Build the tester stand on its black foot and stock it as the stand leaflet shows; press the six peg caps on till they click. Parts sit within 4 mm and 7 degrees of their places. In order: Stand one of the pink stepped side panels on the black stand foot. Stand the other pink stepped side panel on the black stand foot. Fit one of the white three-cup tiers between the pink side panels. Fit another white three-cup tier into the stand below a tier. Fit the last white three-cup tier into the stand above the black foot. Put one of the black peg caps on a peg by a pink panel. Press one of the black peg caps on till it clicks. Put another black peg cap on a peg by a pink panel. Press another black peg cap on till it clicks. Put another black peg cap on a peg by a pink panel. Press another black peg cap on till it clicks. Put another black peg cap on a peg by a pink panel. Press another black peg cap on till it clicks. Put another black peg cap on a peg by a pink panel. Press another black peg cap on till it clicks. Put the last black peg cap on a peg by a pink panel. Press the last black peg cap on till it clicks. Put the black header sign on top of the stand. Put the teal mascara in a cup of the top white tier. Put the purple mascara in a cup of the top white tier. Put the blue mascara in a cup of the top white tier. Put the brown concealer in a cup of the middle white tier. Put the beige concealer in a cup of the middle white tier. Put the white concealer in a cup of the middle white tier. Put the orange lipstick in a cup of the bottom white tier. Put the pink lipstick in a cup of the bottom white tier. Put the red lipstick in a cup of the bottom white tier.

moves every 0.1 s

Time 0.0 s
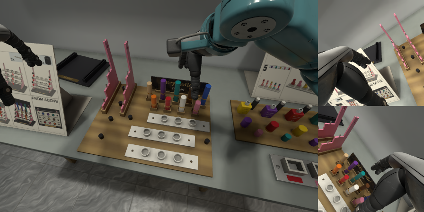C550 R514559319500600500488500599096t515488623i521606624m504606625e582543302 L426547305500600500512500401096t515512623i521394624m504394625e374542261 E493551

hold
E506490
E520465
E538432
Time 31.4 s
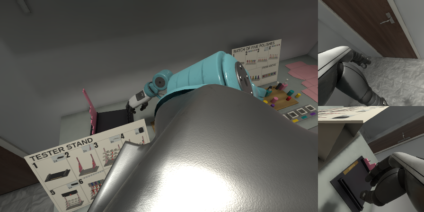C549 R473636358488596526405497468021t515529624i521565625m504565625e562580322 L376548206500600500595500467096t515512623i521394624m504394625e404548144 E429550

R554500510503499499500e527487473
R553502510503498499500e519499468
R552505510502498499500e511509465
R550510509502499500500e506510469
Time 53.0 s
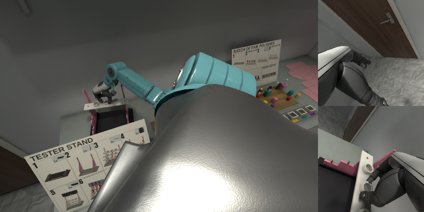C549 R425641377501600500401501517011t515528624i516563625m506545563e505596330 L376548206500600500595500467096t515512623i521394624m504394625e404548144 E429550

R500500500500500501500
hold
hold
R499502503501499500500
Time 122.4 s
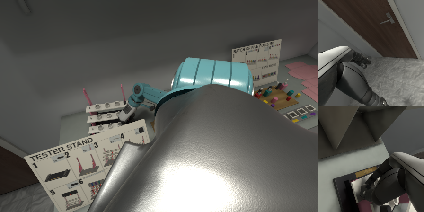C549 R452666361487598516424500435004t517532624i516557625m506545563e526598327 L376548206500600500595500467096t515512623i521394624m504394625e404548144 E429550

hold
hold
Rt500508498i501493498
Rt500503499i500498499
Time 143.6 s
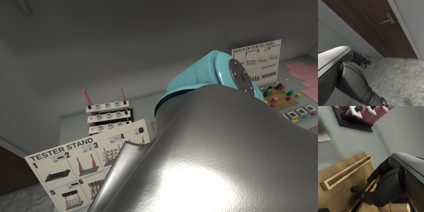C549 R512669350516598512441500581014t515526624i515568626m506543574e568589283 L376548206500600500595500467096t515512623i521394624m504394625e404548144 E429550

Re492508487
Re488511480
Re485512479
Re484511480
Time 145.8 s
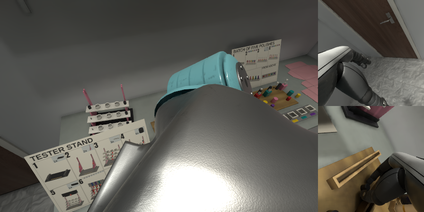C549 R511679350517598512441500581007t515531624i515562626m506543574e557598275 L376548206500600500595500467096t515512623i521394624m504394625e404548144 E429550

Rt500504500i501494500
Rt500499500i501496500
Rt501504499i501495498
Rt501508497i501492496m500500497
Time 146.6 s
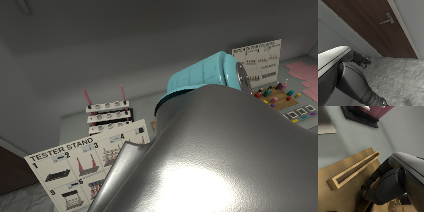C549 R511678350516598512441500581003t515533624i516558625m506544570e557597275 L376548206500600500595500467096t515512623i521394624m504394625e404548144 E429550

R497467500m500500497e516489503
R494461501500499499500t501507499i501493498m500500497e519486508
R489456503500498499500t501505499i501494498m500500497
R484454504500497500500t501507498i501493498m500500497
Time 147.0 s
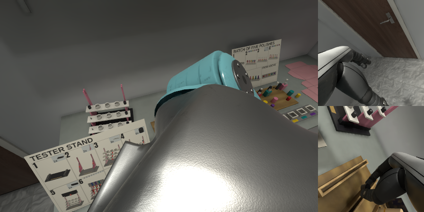C549 R508662351517598513440500580004t515532624i516558626m507544567e564592277 L376548206500600500595500467096t515512623i521394624m504394625e404548144 E429550

R479455503500495500500t501509497i501492497m500500497e514488525
R474458502500494500500t501510497i501491497e510491530
R467464503500492500500t501510497i501490497m500501498e497502529
R460470504500491500500t501509498i501492498
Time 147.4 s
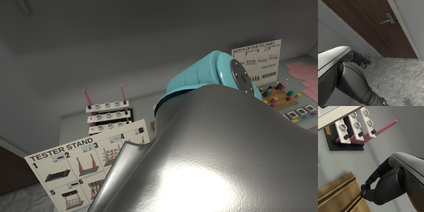C549 R495643353516598515432500574004t515533624i516558625m507544563e565591291 L376548206500600500595500467096t515512623i521394624m504394625e404548144 E429550

R454477505500490500500t501505499i501495499
R451483506499489500500t501504499i501496499m500500501
R451485505499488500500m500499502
R450486504500487501500m500499503
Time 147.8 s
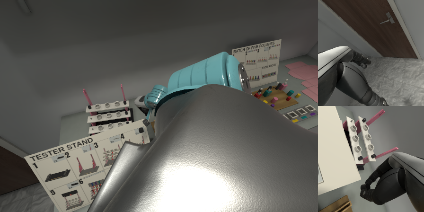C549 R478636354514598516423501563005t516532624i516559626m507544564e556596304 L376548206500600500595500467096t515512623i521394624m504394625e404548144 E429550

R448490504500487501500
R447495506500488500500
R446499508500488500500t500506499i500494498
R445502509500487500500t501507498
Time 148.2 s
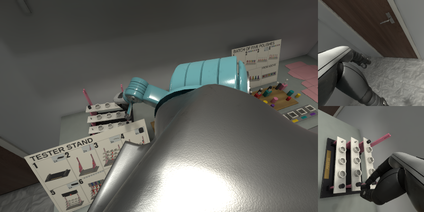C549 R452634358510598519411501546004t516532624i516558626m507544566e535599321 L376548206500600500595500467096t515512623i521394624m504394625e404548144 E429550

R445506508499487501500t501508498i501492498m500501499
R447510506499488501500t501509497i501492497m500501498
R450515506500488501500t501510497i502490496
R450519506500488501500m500500498
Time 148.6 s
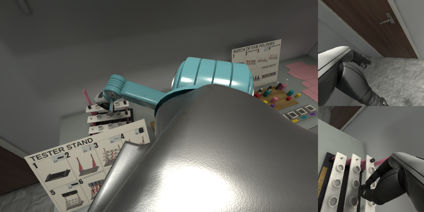C549 R433637360508598520405501532004t516533624i516558625m507545564e521599327 L376548206500600500595500467096t515512623i521394624m504394625e404548144 E429550

R449520504500488501500
R448519502500488501500
R451521503500489501500
R457523504500490501500
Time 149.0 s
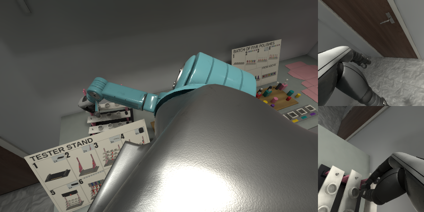C549 R412646363505598520401501516004t516533624i516558625m507545563e502597329 L376548206500600500595500467096t515512623i521394624m504394625e404548144 E429550

R470522503500493501500
R484519500500496501500
R494513498500498501500
Rt501509498i501492498
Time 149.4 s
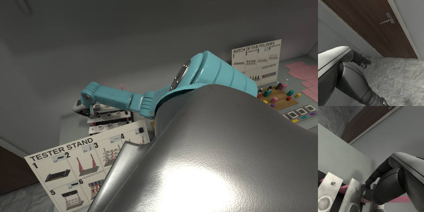C549 R403653363503598521400501508004t516533624i516558625m507545563e492595328 L376548206500600500595500467096t515512623i521394624m504394625e404548144 E429550

Rt501505499i500495499
Rt501504499i500496499m500500501
Rm500500502
R501501501500500501500m500500503
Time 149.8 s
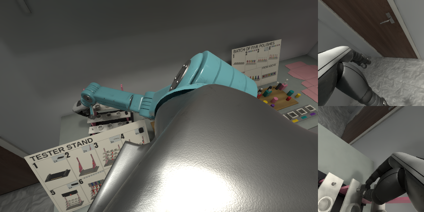C549 R403653363502598521400501508005t516532624i516559626m507545564e492595328 L376548206500600500595500467096t515512623i521394624m504394625e404548144 E429550

R501502501
R501503501
R501504501
R501505500
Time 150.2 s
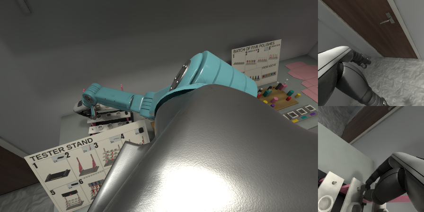C549 R403655364502598521400500508005t516532624i516559626m507545566e492595327 L376548206500600500595500467096t515512623i521394624m504394625e404548144 E429550

R500506500
R500507500
R500508500
R500507500
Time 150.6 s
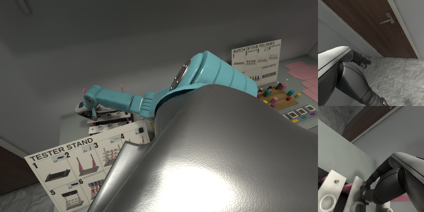C549 R403657364502598521400500508005t516532624i516559626m507545566e491596327 L376548206500600500595500467096t515512623i521394624m504394625e404548144 E429550

hold
hold
hold
Rt500502499i500498499
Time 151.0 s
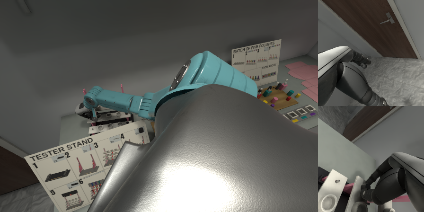C549 R403658364501598521400500508005t516532624i516559626m507545566e491596327 L376548206500600500595500467096t515512623i521394624m504394625e404548144 E429550

Rt500499500i500499500
Ri500501500
Rt500498500i500502500
Rt500498500i500503500
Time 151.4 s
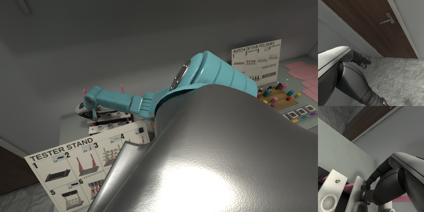C549 R403658364502598521400500508007t516530624i516560626m507545566e491596327 L376548206500600500595500467096t515512623i521394624m504394625e404548144 E429550

Rt500497500i499503500
Rt500496500i499507500m500500502
Rt500497500
Ri500504500
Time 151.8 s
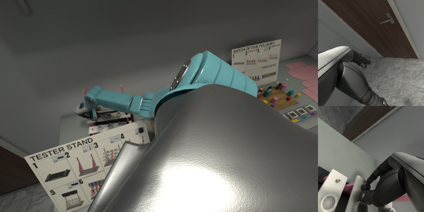C549 R403658364502598521400500508014t516526624i515567626m507545568e491596327 L376548206500600500595500467096t515512623i521394624m504394625e404548144 E429550

Rt499500500m500500502
R499497499
R500493499m499500502
R500490500m499500502
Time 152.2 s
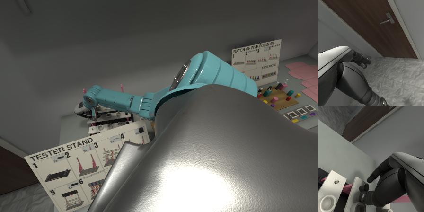C549 R403656364501598521400500508014t515527624i515568626m506544570e492596327 L376548206500600500595500467096t515512623i521394624m504394625e404548144 E429550

R499489500m500500502
R494492500m500500502
R487496501m500500502
R485501501m500500502
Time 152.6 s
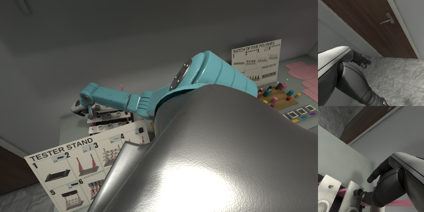C549 R400654364501598521400500508014t515527624i515568626m506544572e489595327 L376548206500600500595500467096t515512623i521394624m504394625e404548144 E429550

R490504500
R496506500m500500501
R500507501m500499501
R501509501
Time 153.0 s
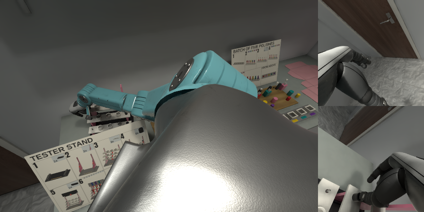C549 R397655364501598521400500508014t515526624i515568626m506543574e485593327 L376548206500600500595500467096t515512623i521394624m504394625e403548144 E429550

R501511500
R501512500t501500501
hold
hold
hold
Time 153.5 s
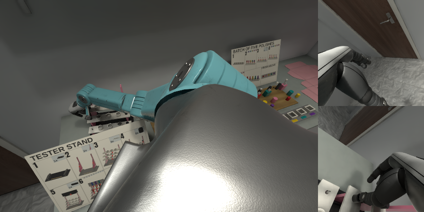C549 R397655364502598521400500509015t514526625i515568626m506543574e484593327 L376548206500600500595500467096t515512623i521394624m504394625e403548144 E429550

R503505502t502501500
R504497502
R506484502500499501500
R509472500500498501500
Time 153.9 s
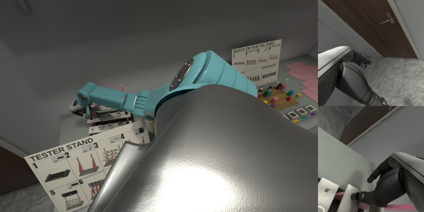C549 R399652364502598521400500508014t516526625i515568626m506543574e488593327 L376548206500600500595500467096t515512623i521394624m504394625e404548143 E429550

R519471498500496501500t499500500
R528477497500494500500
R536484498500492500500
R542489499500490500500
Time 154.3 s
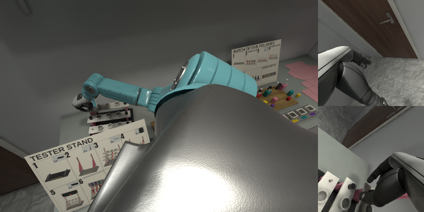C549 R409642363499598521400499500014t515526625i515568626m506543574e501594333 L376548206500600500594500467096t515512623i521394624m504394625e404548144 E429550

R549494497499489499500
R553496495499489499500e554492510
R554499495499488500500
R555501497500487500500
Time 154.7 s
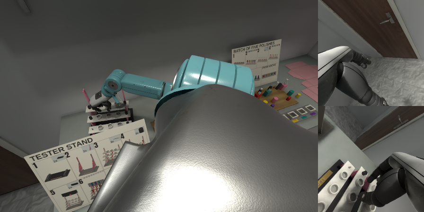C549 R430640361496598521401499484014t515526625i515568626m506543574e524590337 L376548206500600500594500467096t515512623i521394624m504394625e404548144 E429550

R555501498500488500500
R554501497499488499500e547476501
R553501497499488499500e543477497
R553501497500488499500e540479493
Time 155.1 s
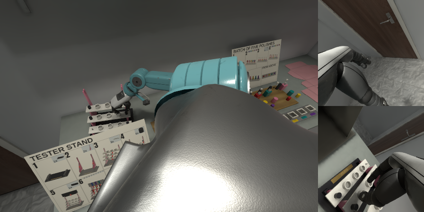C549 R453640360493598520406500466014t515526625i515568626m506543574e544581338 L376548206500600500595500467096t515512623i521394624m504394625e404548144 E429550

R554503496500487500500e538483487
R555505494500487500500e536487482
R555507491500488499500e533491478
R553509488500488499500e530493476
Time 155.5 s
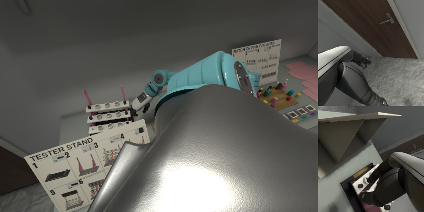C549 R475642357489598518414500450014t515526625i515568626m506543574e560575330 L376548206500600500595500467096t515512623i521394624m504394625e404548144 E429550

R550513484500488499500e526494475
R547517480500489499500
R545521476499490499500e519504468
R543525472499490500500e515509464
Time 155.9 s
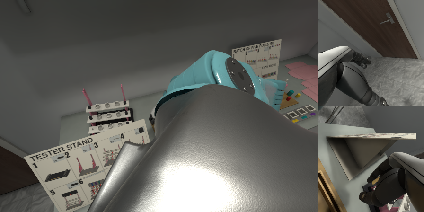C549 R495648349487598516423500436014t515526625i515568626m506543574e569574318 L376548206500600500595500467096t515512623i521394624m504394625e404548144 E429550

R539527471500490500500e512507468
R535529471500490499500
R531531472500491499500
R527532475500492500500
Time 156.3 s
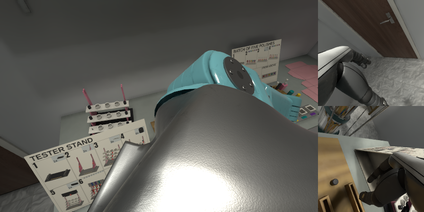C549 R510660336484598514433500426014t515526625i515568626m506543574e573576307 L376548206500600500595500467096t515512623i521394624m504394625e404548144 E429550

R519528483500495500500
R510521491
R504511497500499499500
hold
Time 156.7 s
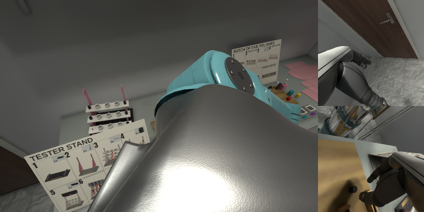C549 R516669331484598513436500423014t515526625i515568626m506543574e573579303 L376548206500600500595500467096t515512623i521394624m504394625e404548144 E429550

R500500500
hold
hold
R500506500
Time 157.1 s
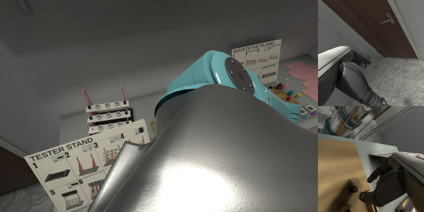C549 R516669331484598513437500423014t515526625i515568626m506543574e573579304 L376548206500600500595500467096t515512623i521394624m504394625e404548144 E429550

R500513500
R500519500
R500520500
R500517499
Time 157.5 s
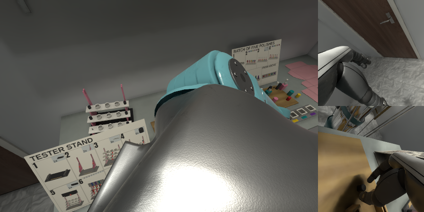C549 R516677331484598513437500423014t515526625i515568626m506543574e569583304 L376548206500600500595500467096t515512623i521394624m504394625e404548144 E429550

R500512499
R500507500
hold
R500500500
hold
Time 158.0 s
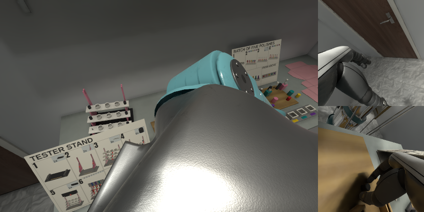C549 R516680331484598513437500423014t515526625i515568626m506543574e568585304 L376548206500600500595500467096t515512623i521394624m504394625e404548144 E429550

hold
R501499500t500506500i500494500
R502499499
Ri500494500
R500499500t500505500i501494500
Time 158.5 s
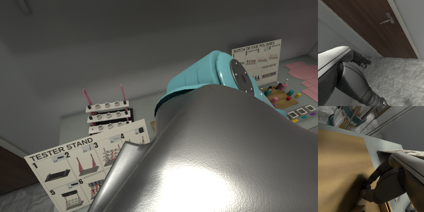C549 R516679331484598513437500423006t515532625i515562626m506543574e568585303 L376548206500600500595500467096t515512623i521394624m504394625e404548144 E429550

Rt500505500i501494500
Rt500501499i500498499
Rt501505498i501495498
Rt501509497i501491497m500500497
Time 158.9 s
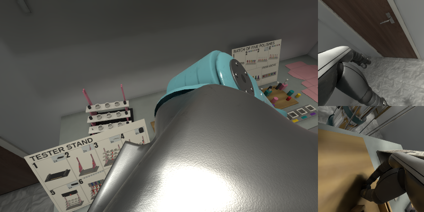C549 R516679331484598513437500423004t515533624i516560626m506543574e568585303 L376548206500600500595500467096t515512623i521394624m504394625e404548144 E429550

Rt501510497i501490497
Rt501510497i501490497m500500497
Rt501510497m500500497
Rm500500497
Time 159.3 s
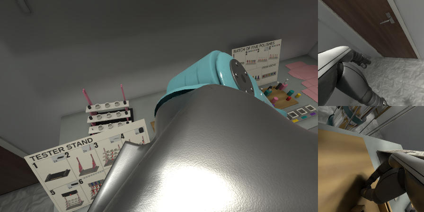C549 R516679331484598513437500423002t515534624i516559625m507544570e568585303 L376548206500600500595500467096t515512623i521394624m504394625e404548144 E429550

Rt500508498i501492498m500500497
Rt500505499i501495499m500500497
Rm500500497
Rt501505499i501495498m500501498
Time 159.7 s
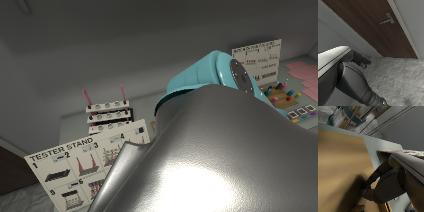C549 R516679331484598513437500423003t515533624i516559626m507544566e568585303 L376548206500600500595500467096t515512623i521394624m504394625e404548144 E429550

R500498500
R500489499
R501478499
R501465500i500496499m500499501
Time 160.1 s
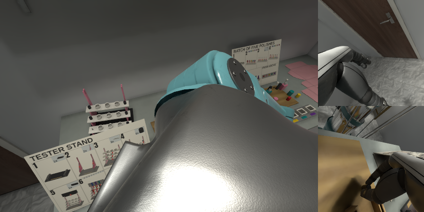C549 R516670331484598513437500423004t515533625i516559625m507544566e572580303 L376548206500600500595500467096t515512623i521394624m504394625e404548144 E429550

R500456501e517478495
R497452502500501501500t501507498i501495498e513487485
R494452502499502501500t501507498i501493498m500500499e506499477
R491453504499503500500t501508498i501492498m500501498e500508477
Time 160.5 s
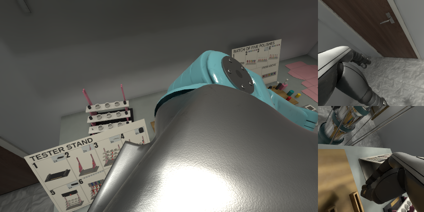C549 R515653332484598513435500424003t515534624i516559625m507544566e576576298 L376548206500600500595500467096t515512623i521394624m504394625e404548144 E429550

R488454506500503500500t501509497i501491497e494514481
R484455509500504500500t501510497i502490497m500501498e488520487
R479456511500506500500e486519498
R473458513500507500500m500500498e488513512
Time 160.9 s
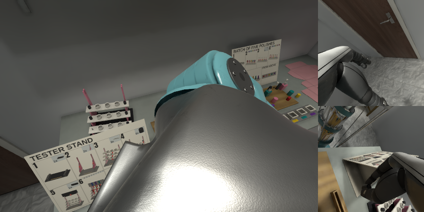C549 R507634335485598515430500428003t515534624i516558625m507545564e572583293 L376548206500600500595500467096t515512623i521394624m504394625e404548144 E429550

R469462516499508500500t501510497
R463468520499510500500
R458474521500512501500
R453478521500512501500
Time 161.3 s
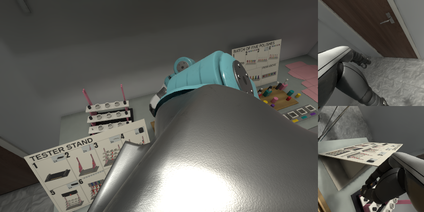C549 R491621344488598516420500440003t515534624i516559626m507545563e567586305 L376548206500600500595500467096t515512623i521394624m504394625e404548144 E429550

R450480520500512500500e477502542
R448484521500513500500
R446488520500514501500
R445492517500514501500
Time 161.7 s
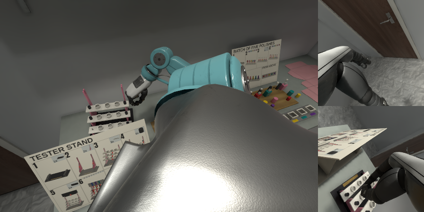C549 R469615352491598518410500456003t515534624i516559626m507545563e555587322 L376548206500600500595500467096t515512623i521394624m504394625e404548144 E429550

R444495512501514501500
R443499509501514501500
R442503506500514501500
R444506502500514501500e453509513
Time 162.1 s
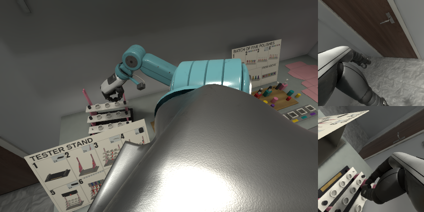C549 R446614356495598520403500475002t515534624i516558626m507545563e538587335 L376548206500600500595500467096t515512623i521394624m504394625e404548144 E429550

R446508499500513501500e452513505
R446510495500512501500e450514498
R447515493501512501500
R452525491501511501500
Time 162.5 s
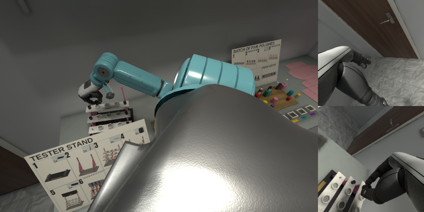C549 R424620355499598521400500493002t515534624i516558626m507545563e517593335 L376548206500600500595500467096t515512623i521394624m504394625e404548144 E429550

R457535491500510501500
R465543493500508500500
R472547496500507500500
R479549496501505501500t502510497
